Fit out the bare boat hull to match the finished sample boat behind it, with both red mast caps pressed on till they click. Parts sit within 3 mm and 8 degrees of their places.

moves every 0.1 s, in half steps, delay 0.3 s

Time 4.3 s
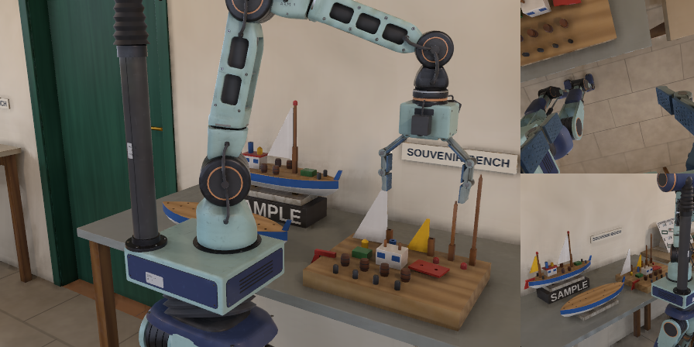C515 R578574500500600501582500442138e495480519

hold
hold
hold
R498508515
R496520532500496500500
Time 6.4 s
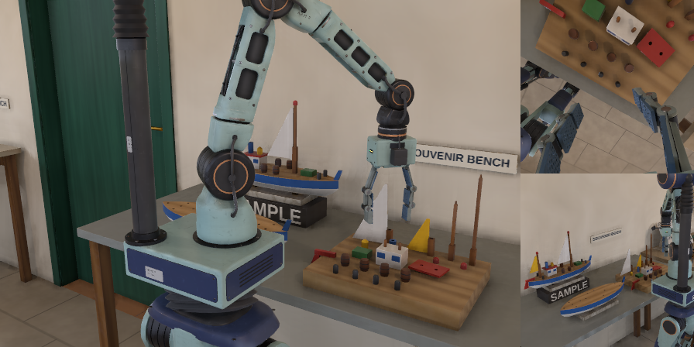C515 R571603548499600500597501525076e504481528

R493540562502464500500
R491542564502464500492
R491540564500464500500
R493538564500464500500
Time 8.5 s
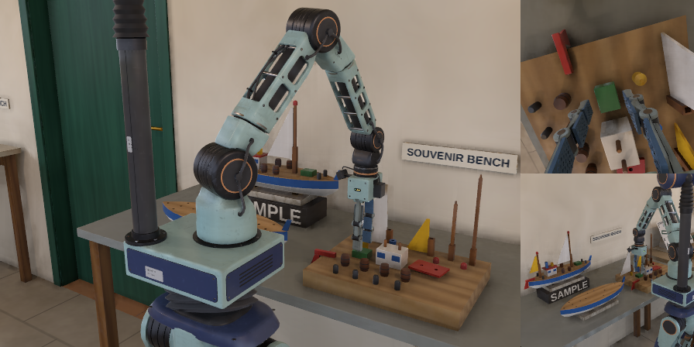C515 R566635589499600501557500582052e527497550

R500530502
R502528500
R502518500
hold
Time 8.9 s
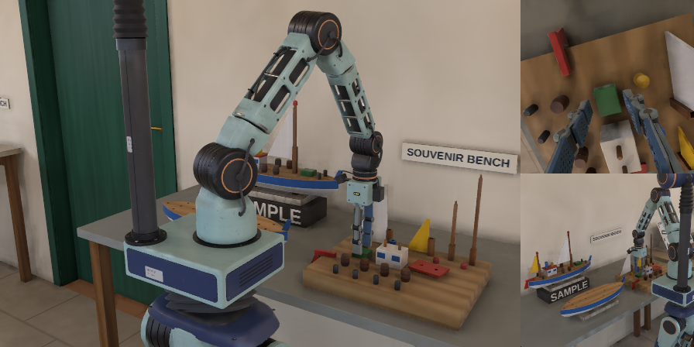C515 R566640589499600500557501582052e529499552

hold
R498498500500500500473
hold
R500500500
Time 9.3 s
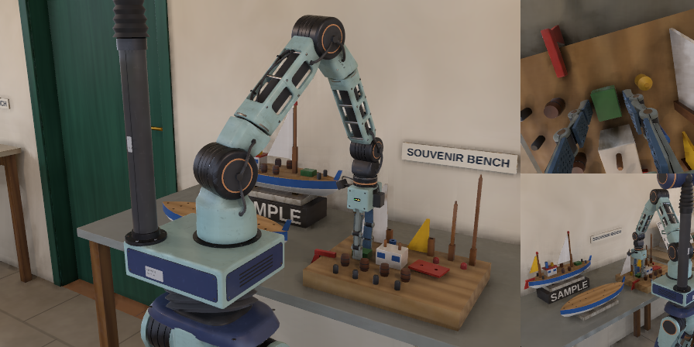C515 R566642589499600500557501582052e530501553

hold
hold
hold
hold
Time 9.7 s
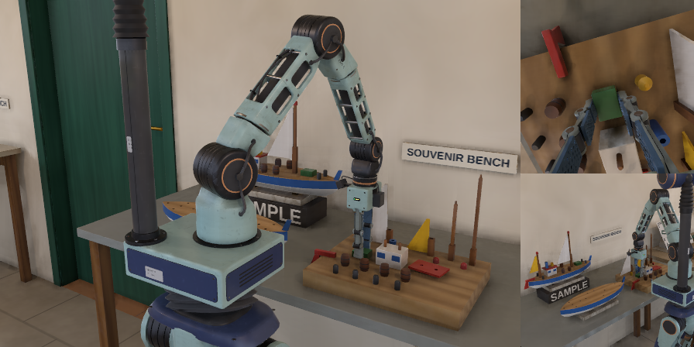C515 R566642589499600500557501582035e530501553

hold
R500484500
R498466500
R484458510
R469460522
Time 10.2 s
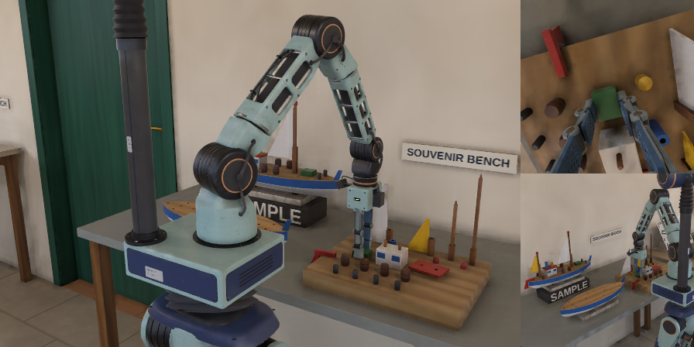C515 R566642589499600500557501582035e530500553

R446462540
R429466553500500500500
R419468562
R415470565
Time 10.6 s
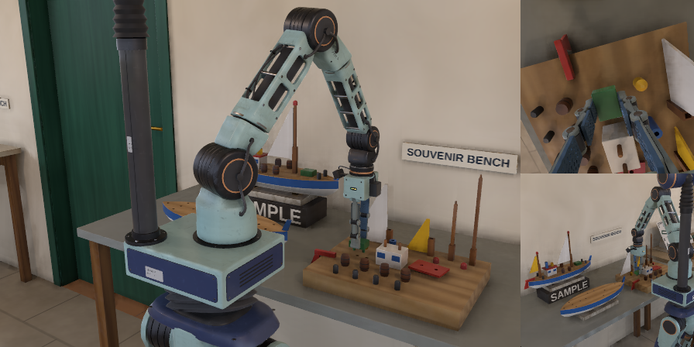C515 R561633593499600500557500582035e522495552

R413470563
R410472562
R409472558
R409474556
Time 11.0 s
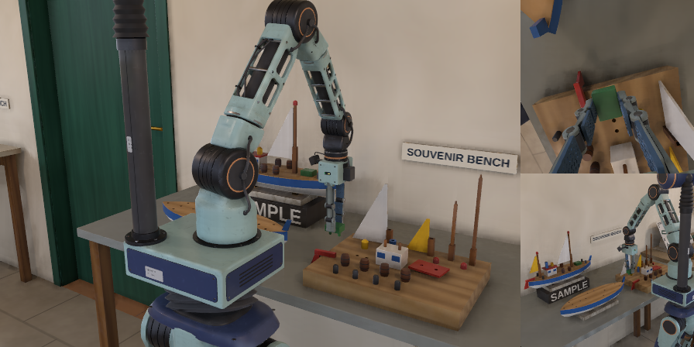C515 R544626606500600500557500582035e512491555

R407478550
R404480545
R398482536
R397488526
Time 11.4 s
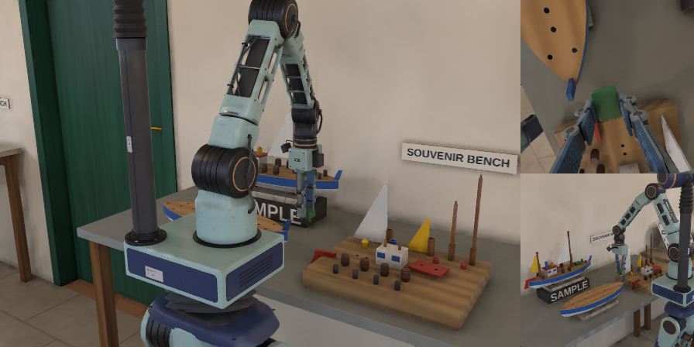C515 R524620618500600500557500582035e503489559

R406502511
R416514501
R445526495
R476530494
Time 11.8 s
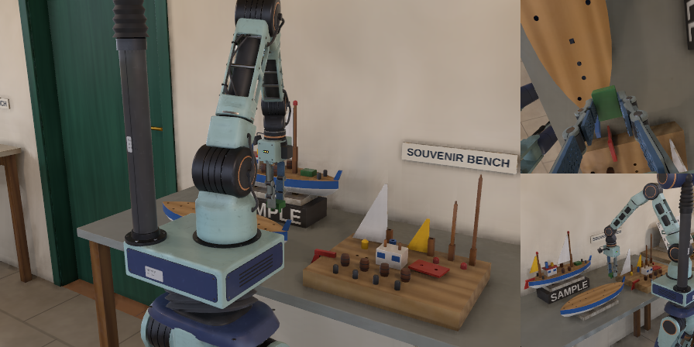C515 R502617625500600500557500582035e495488561

R493524496500502502500
hold
R500502500
hold
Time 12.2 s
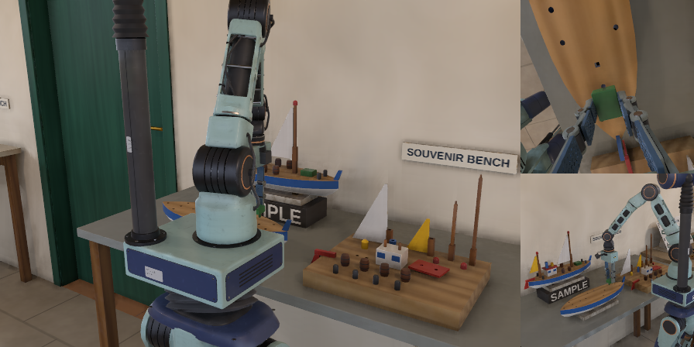C515 R492622624499600500557500582035e493489563

hold
hold
R500504500
R498510500
R498512500
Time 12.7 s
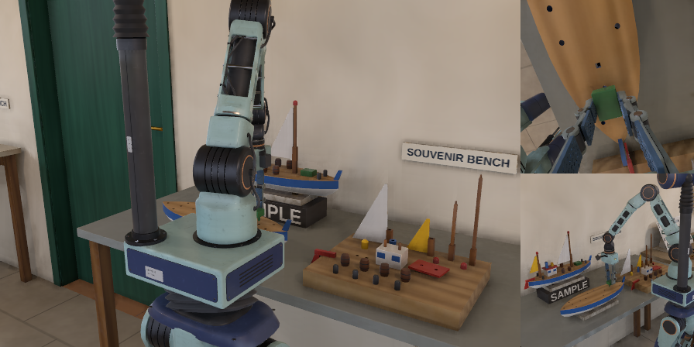C515 R492623624499600500558500582035e493489564

R500510500
R500508500
R500508500
R500510500
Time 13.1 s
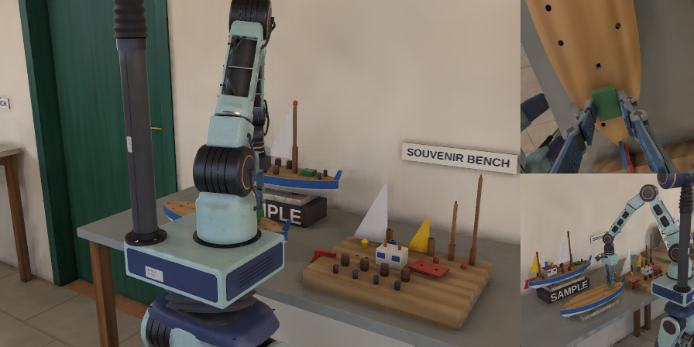C515 R492625624499600500558500582035e493490565

R500510500
hold
hold
hold
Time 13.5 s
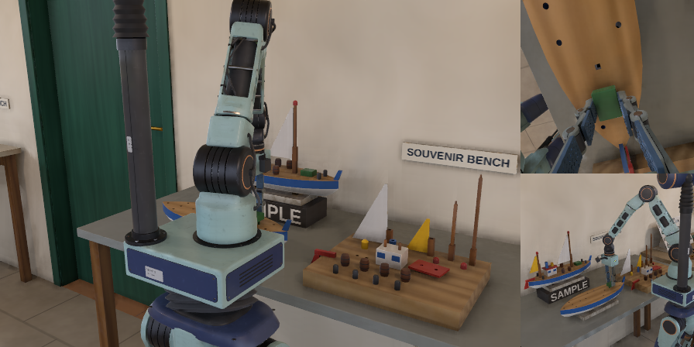C515 R492627624499600500558500582035e493491566

R500510500
R500518500
R500514500
hold
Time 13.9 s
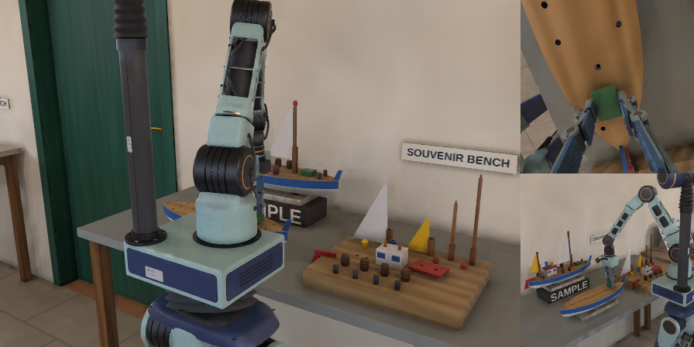C515 R492628624499600500558500582035e493491567

hold
R500504500500500500515
hold
hold
hold
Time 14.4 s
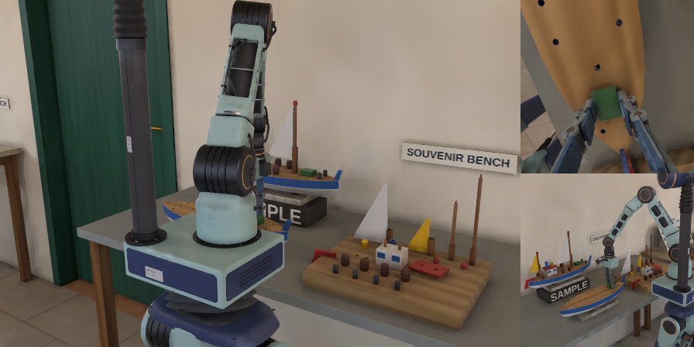C515 R492630624499600500558500582035e494492568

hold
hold
hold
hold
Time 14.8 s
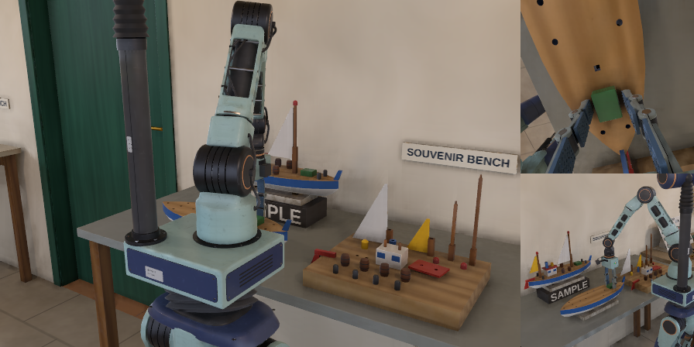C515 R492630624499600500558500582050e494492568

R501482498
R503464497
R516462483
R535472468500500500504
R562482453
R583488446
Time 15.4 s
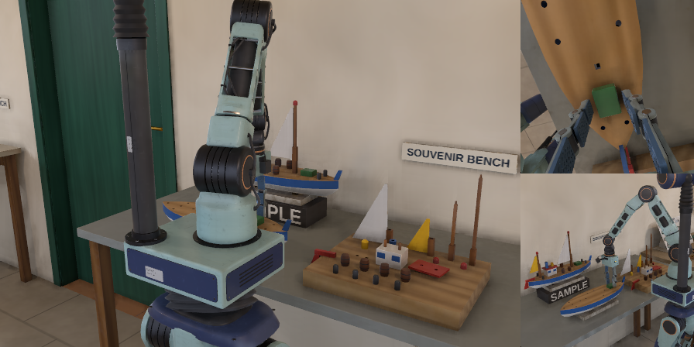C515 R492625624499600500558500582050e493489563

R593492444
R597492445498500500504
R598494446
R600496448500500498503
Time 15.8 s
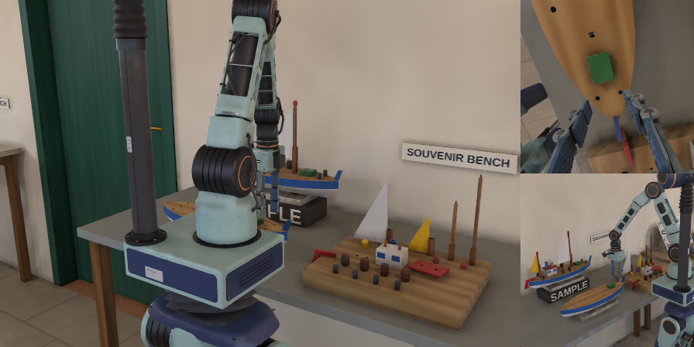C515 R507621613499600501558500582054e498486554

R601496450
R599496452500500498503
R602498454
R600498454498500500504
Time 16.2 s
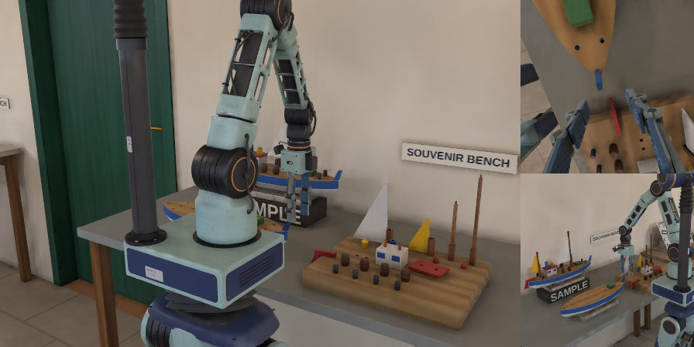C515 R528620602499600501558500582061e504485548

R600498454e535512491
R602498456e537514493
R600500456e541516492
R600504456
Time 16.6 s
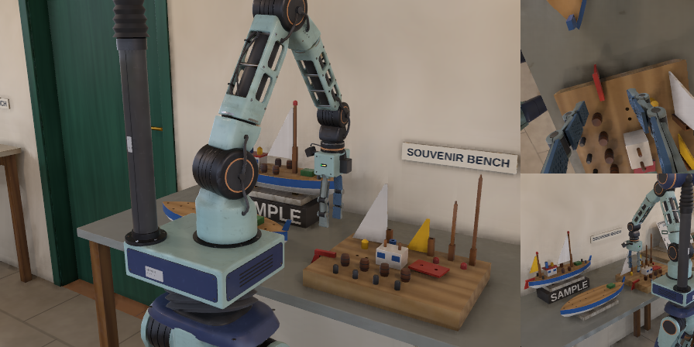C515 R550620592498600500558501582068e512487545

R597510459
R588512463
R560518475
R533522485
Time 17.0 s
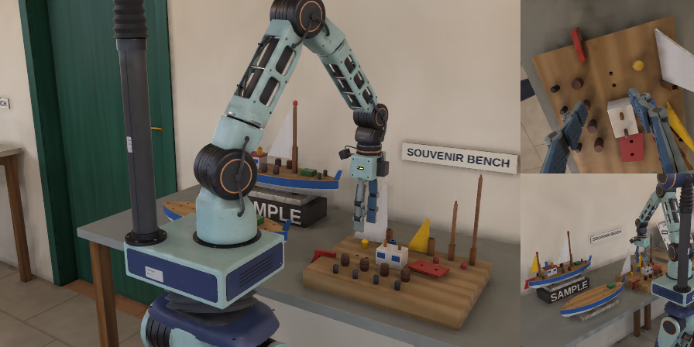C515 R572620582498600500558501582068e523492543

R513518495
R504510499
hold
hold
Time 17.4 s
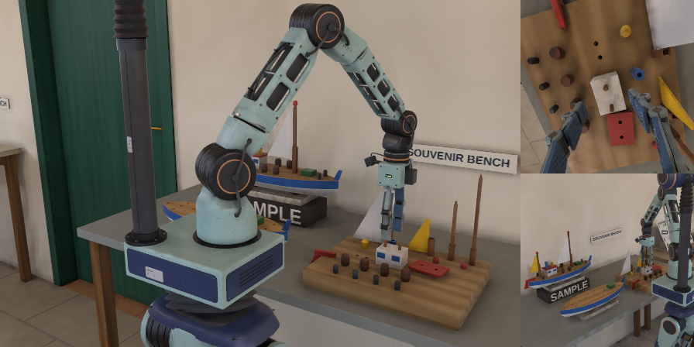C515 R583624577498600500557501582068e529496542

hold
R500514502502500500500
R499532502
R499550502
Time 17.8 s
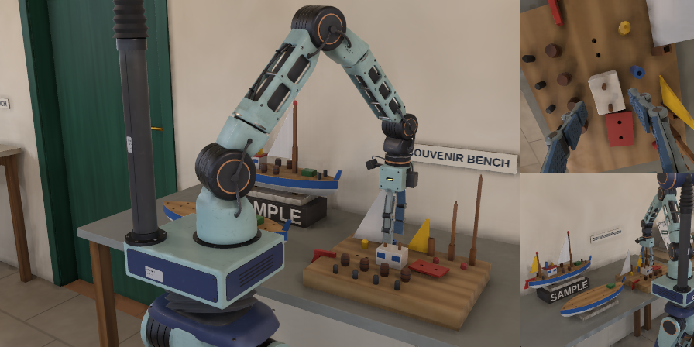C515 R584625577499600500558501582068e529496542

R498556500
R500552498
R500538498
R500520500
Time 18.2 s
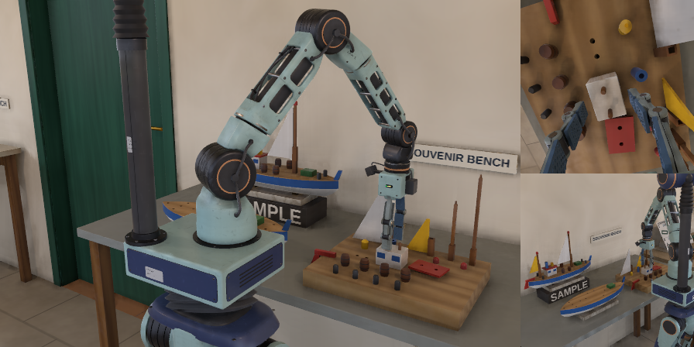C515 R583633578499600501558500582068e534500545

hold
hold
R500500500500500500473
hold
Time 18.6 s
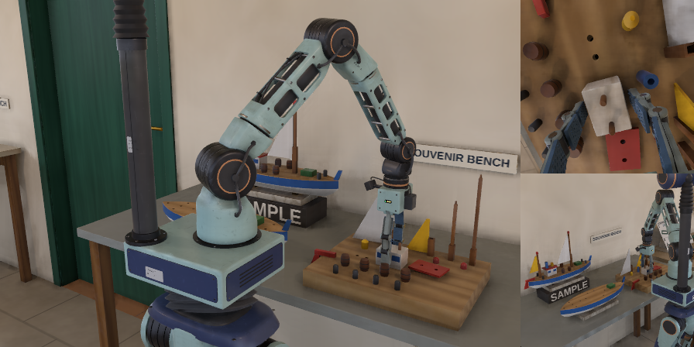C515 R583640577499600501558500582068e536502546

hold
hold
hold
hold
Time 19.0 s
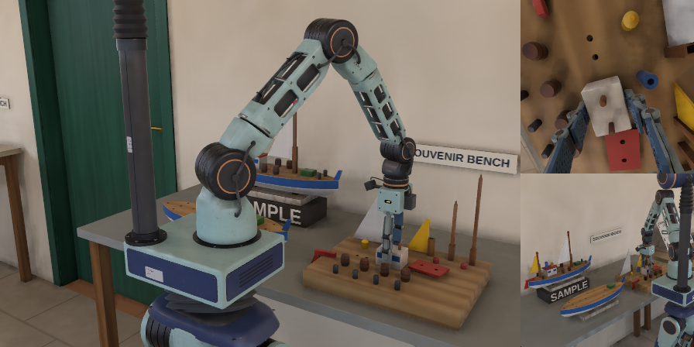C515 R583640577499600501558500582051e536502546

hold
hold
R500482500
R499464502
R488454511
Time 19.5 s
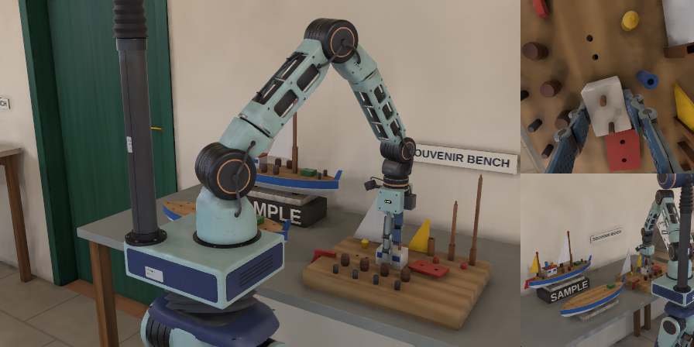C515 R583640577499600501558500582051e536502546

R473454525
R450460546
R429468563
R418476568
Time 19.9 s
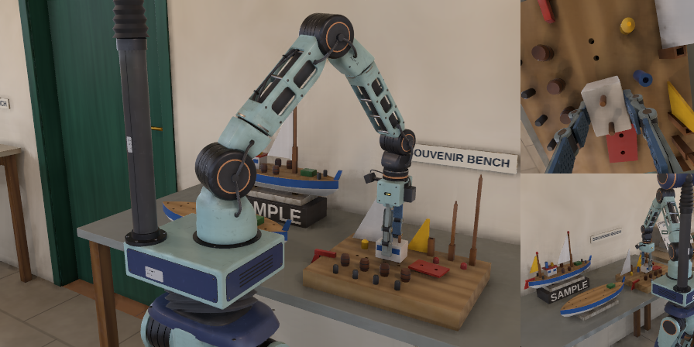C515 R582632579499600501558500582051e531498545

R415480565
R413484563
R411486564
R410488562
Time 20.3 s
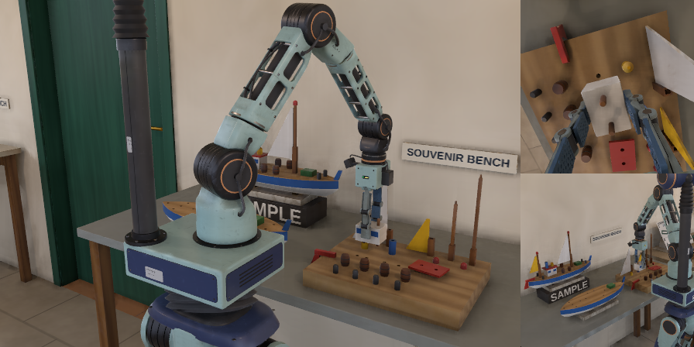C515 R566626592499600500558500582051e521493549

R410488560
R408488560
R406490559
R406492559
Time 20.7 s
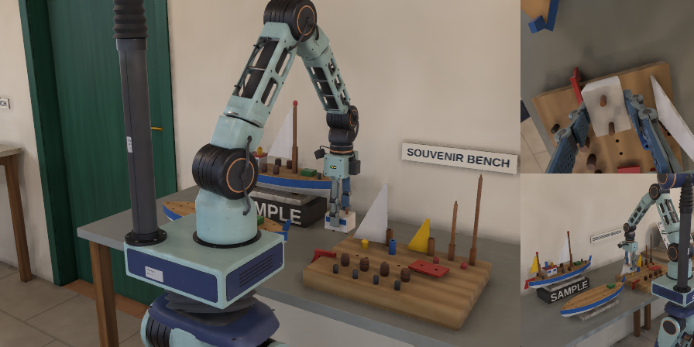C515 R547623606499600500558500582051e512490554

R406492559e457500527
R407490556e459500527
R405490555
R404492553
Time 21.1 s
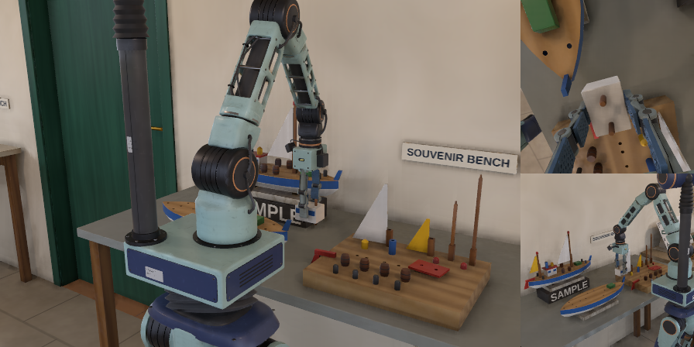C515 R527621618499600500558500582051e503490560

R404494553
R403494549
R403494549
R403494547
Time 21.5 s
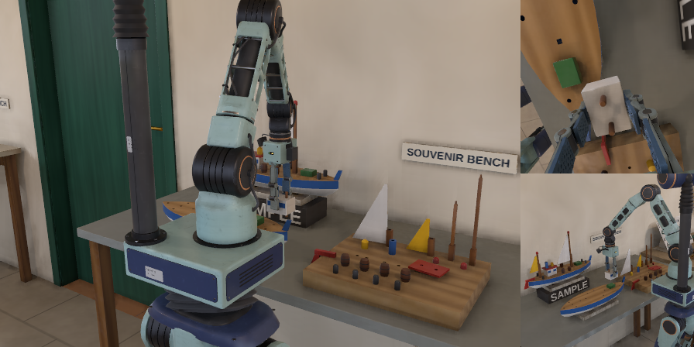C515 R506619630499600500558500582051e495491566

R404494545
R402494545
R400494544
R399496542
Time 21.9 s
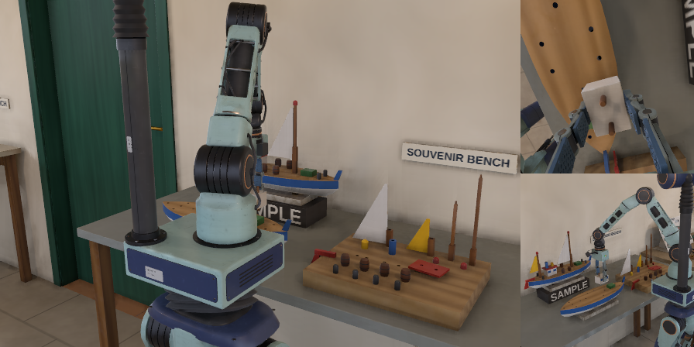C515 R485618641499600500558500582051e488494572

R397500540
R402504537
R413506530
R437512520
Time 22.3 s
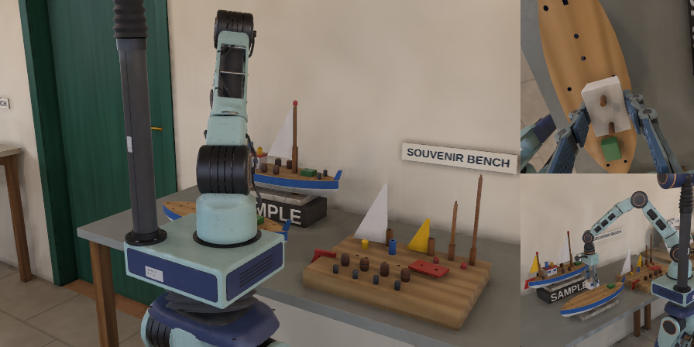C515 R463617650499600500558500582051e479499580

R465520509
R486516503
R496508499
hold
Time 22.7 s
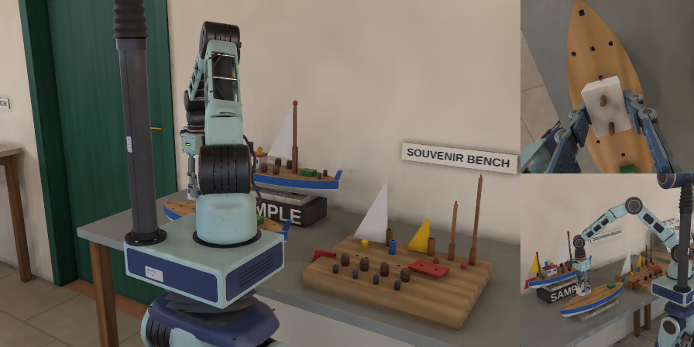C515 R446619656499600500557500582051e472505585

hold
R500500500
hold
hold
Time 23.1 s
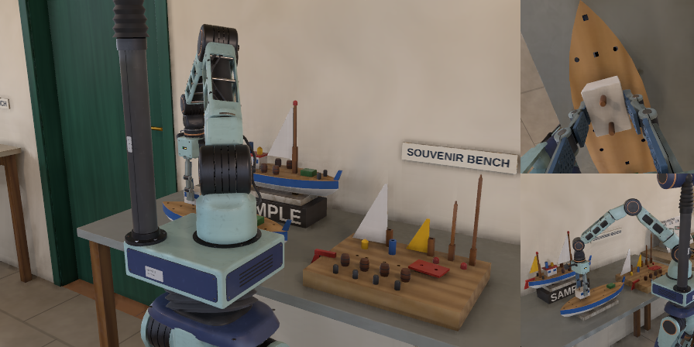C515 R445621656499600501558500582051e472505585

hold
R500504500
R500508500
R500512500
R500510500
R500508500
R500508500
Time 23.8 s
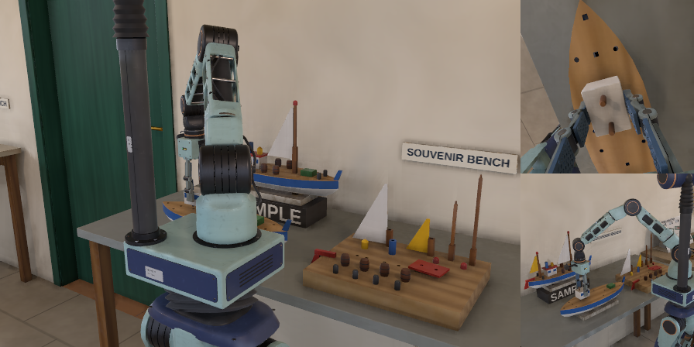C515 R445622656499600501558500582051e472506586

R500510500
R500510500
hold
hold
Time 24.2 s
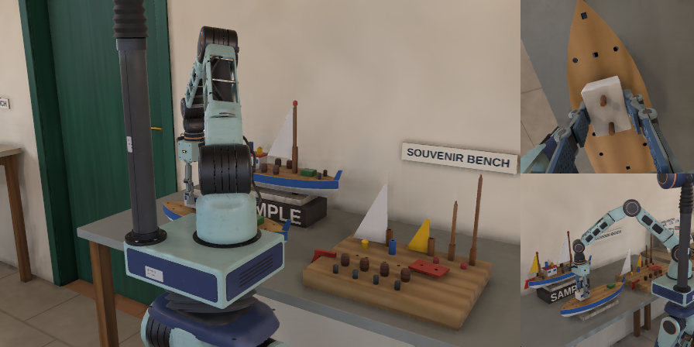C515 R445624656499600501558500582051e472507587

hold
R500508500
R500516500
R500514500
hold
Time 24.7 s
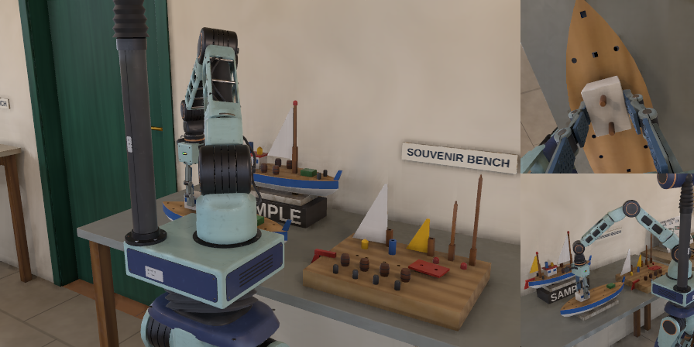C515 R445625656499600501558500582051e471507587

hold
R500502500500500500515
hold
hold
